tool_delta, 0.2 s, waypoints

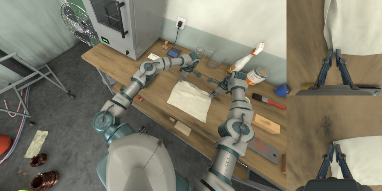R 531 660 341, 0 100 0, -59 0 -81, 7. L 320 661 490, 0 100 0, -59 0 -81, 9. Base. Camera 1589, 0 89 46, 100 0 0

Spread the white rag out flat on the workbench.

R500503500505500499520 L501496498505499500519 B501500500
